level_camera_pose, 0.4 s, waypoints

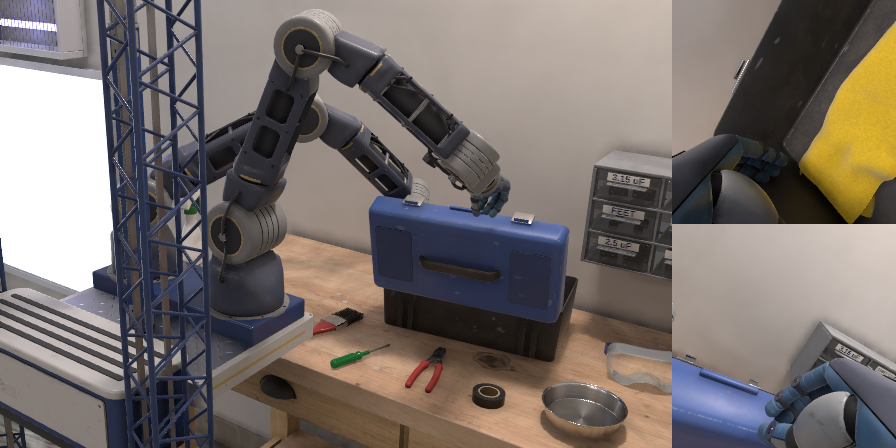R 283 437 1373, -6 89 45, 73 -27 63, 4, tips 12 31 105, 18 48 105, 3 47 105, -10 48 102. L 186 696 1648, -25 96 -15, -40 -24 -88, 75, tips 13 5 104, 18 -83 105, 3 -83 105, -9 -84 102. Camera 1671, 1 33 95, 100 -3 0
R571609593494589545573473563004t500500500i500500500m500500500r500500500 L546674662475596485460476412075t500500500i500500500m500500500r500500500

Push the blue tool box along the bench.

Rm500499500 L546674662474595485460476412075m501500500r497501500
